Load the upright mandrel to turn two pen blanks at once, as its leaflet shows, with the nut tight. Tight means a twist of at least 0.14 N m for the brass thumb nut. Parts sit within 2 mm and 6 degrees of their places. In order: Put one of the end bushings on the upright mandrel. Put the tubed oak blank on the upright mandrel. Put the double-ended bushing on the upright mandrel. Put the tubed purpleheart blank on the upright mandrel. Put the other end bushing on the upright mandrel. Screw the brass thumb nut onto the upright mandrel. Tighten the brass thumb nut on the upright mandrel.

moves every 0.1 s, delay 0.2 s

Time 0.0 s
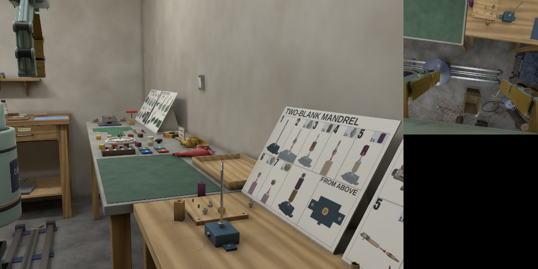C509 R405500454500600500532500405176e338351525

hold
R502500500
R504501501500500500491
R508502502
R513504503500500500489
R519505504
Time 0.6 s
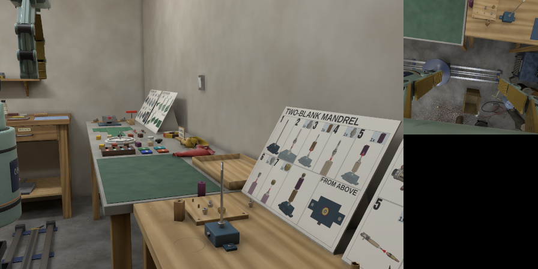C509 R407501455500600500532500405167e339351525

R525506505500500500484
R530506507
R534507508500500499481
R535509508
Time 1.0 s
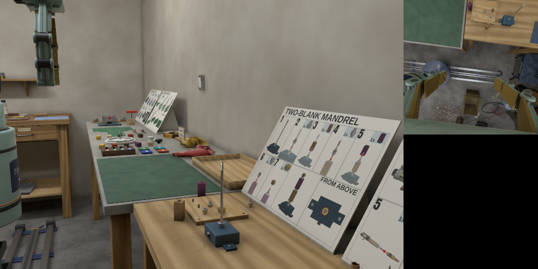C509 R415503456499600500532500405143e343353524

R537509508500500499481
R537510509
R537510509500500499481
R536510509
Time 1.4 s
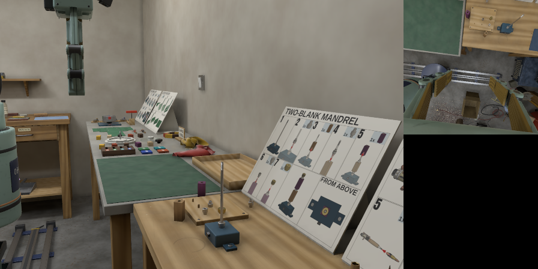C509 R432507460498600500532501405115e356358522

R537509508500500498481
R537509508
R536509508500499498481
R537509508
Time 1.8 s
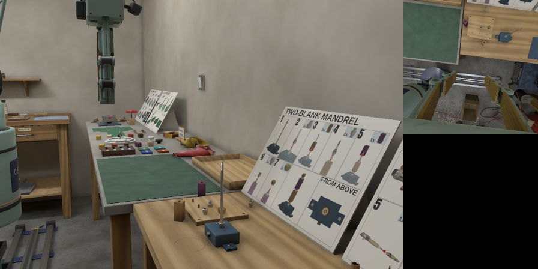C509 R445510463498600500531501405087e364362520

R537509508500500498481
R536510508
R536511508500500498484
R535510507
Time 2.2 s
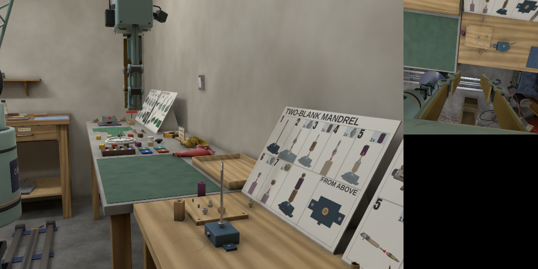C509 R463514467498600500532501405059e378369519

R531508506500500498492
R526507504
R521506503
R516504503
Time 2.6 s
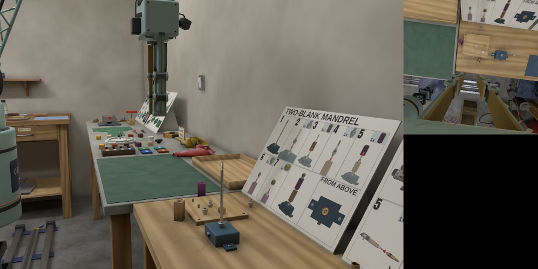C509 R476518470498600500532501405042e387375519

R509502503
R505501501
R502501500500500499497
R500500500
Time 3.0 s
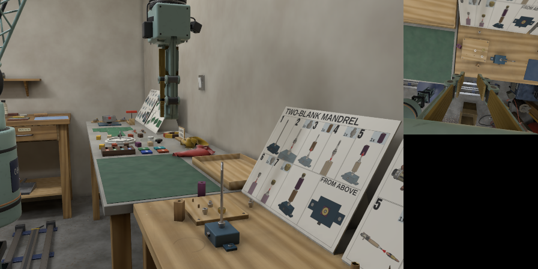C509 R481519471499600500532500405042e390377519

hold
hold
hold
R501501500
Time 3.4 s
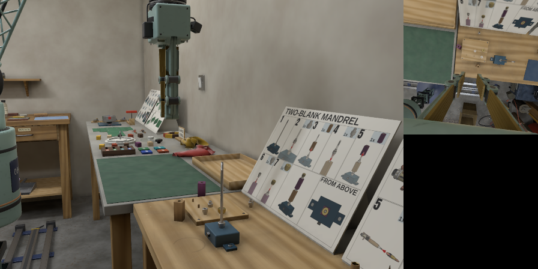C509 R481519471500600500532500405039e390377519

R503502500
R506504501
R510509502
R514513503
R519518504
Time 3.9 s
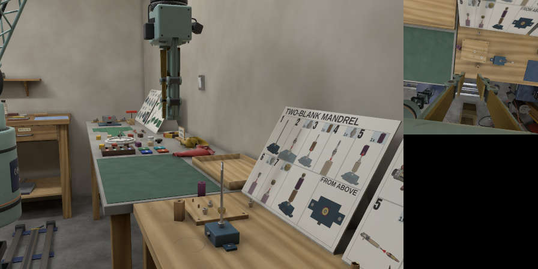C509 R482521471500600500532500405039e392379519

R523521504
R525523504
R524524505
R521525505
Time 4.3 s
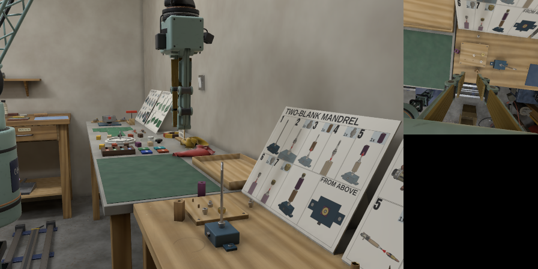C509 R491528473499600500532501405039e401387518

R519526504
R517529504
R515531503
R512532503
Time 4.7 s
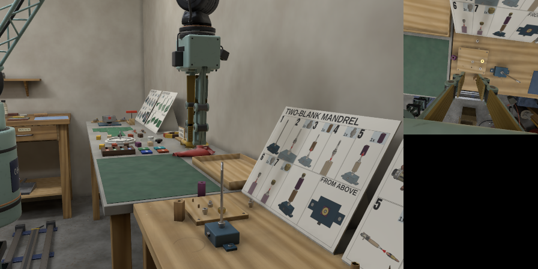C509 R498537474498600500532501405039e407393517

R509531502
R506528502
R503523502
R501516501
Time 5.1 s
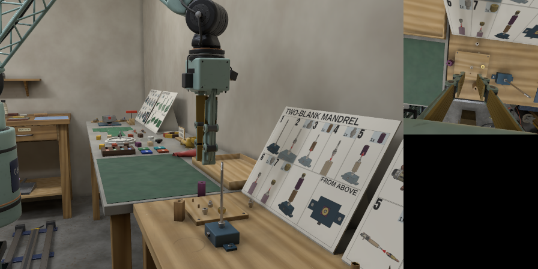C509 R504551476499600500532501405039e415402516

R500509500
R500504500
hold
hold
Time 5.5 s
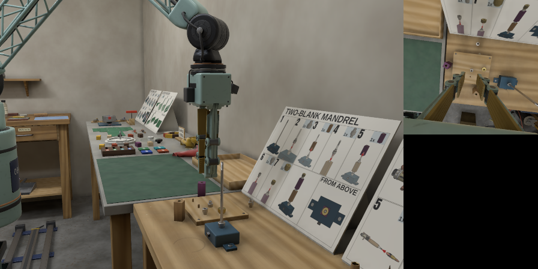C509 R505558476499600500532500405039e417405515

hold
hold
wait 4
R501503500
R502507500
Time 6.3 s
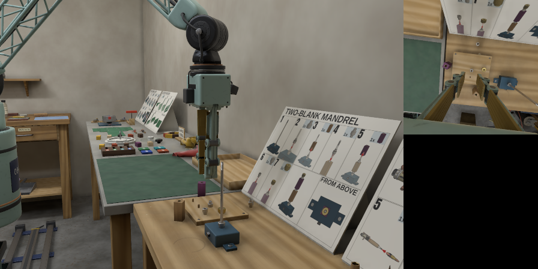C509 R505558476500600500532500405039e417405515

R503513500
R503518500
R503521500
R503521500
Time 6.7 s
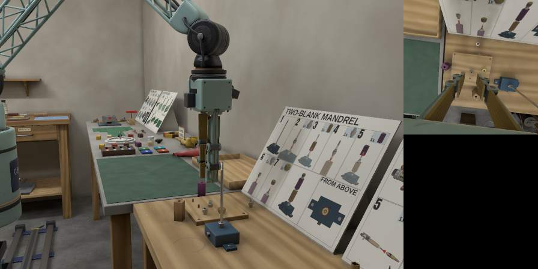C509 R506562476500600500532500405039e418407514

R502521500
R502521500
R501521500
R501519500
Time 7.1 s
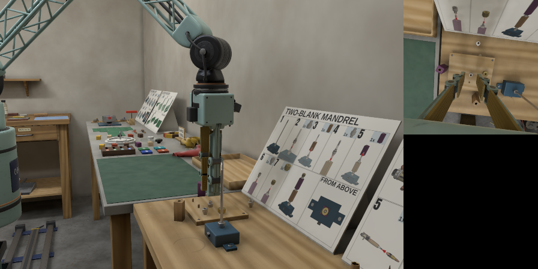C509 R507572476499600500532501405039e423414513

R500515500
R500509500
hold
hold
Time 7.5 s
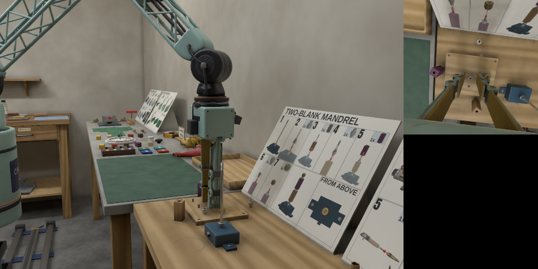C509 R507578476499600500532500405039e425417512

hold
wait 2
R500500500500500500495
hold
R500501500
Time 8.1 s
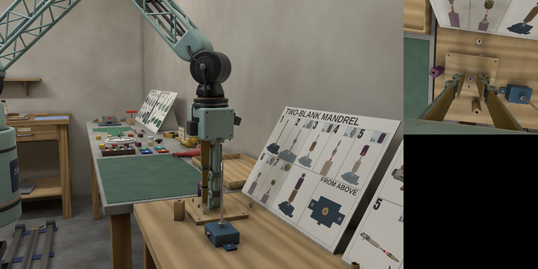C509 R507579476500600500532500405039e425417512

hold
R500500499500500500492
R499500499
hold
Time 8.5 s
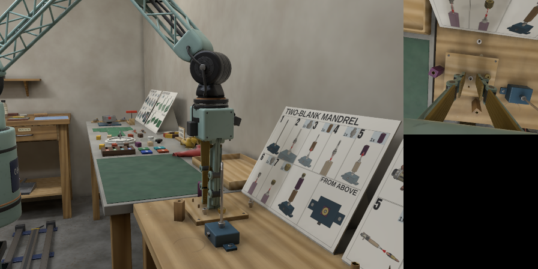C509 R507579476500600500532500405026e425417512

R500501500
hold
R500500500500500500494
hold
hold
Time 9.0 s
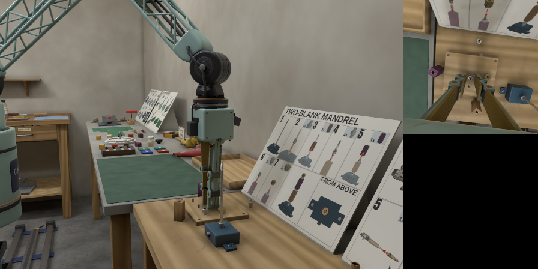C509 R507579476500600500532500405026e425418512

hold
R500500500500500500495
hold
hold
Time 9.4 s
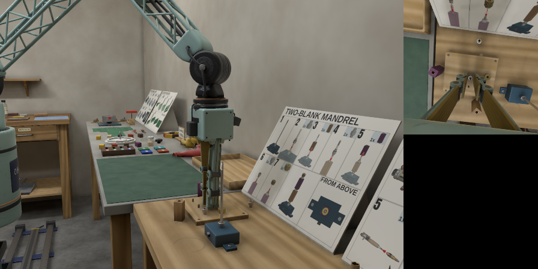C509 R507579476500600500532500405015e425417512

hold
R500500500500500500495
hold
hold
hold
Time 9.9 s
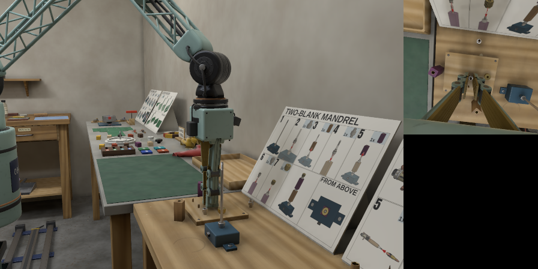C509 R507579476500600500532500405013e425417512

R500500500500500500493
hold
hold
hold
hold
